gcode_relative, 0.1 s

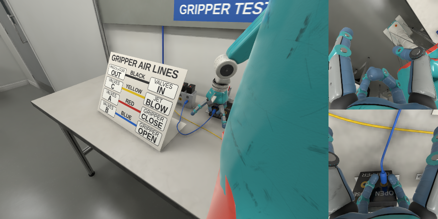R 199 -595 51, 1 -8 -100, 67 -74 6, 105, tips 0 -95 109, 95 0 109, 0 23 123, -23 0 123. L 415 47 603, 0 0 -100, 0 -100 0, 50, tips 0 32 123, 73 0 123, 0 -32 123, 17 0 79. Base. Head -57 35. Camera 123 -74 411, 44 -69 -58, -84 -54 0

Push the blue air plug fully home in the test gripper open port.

T1 G91 G1 X-0.3 Y2.6 Z0.1 A-0.3 B0.1 C0.2 S104.6
T2 G91 G1 X0.0 Y0.0 Z0.0 A0.0 B0.0 C0.0 S49.4
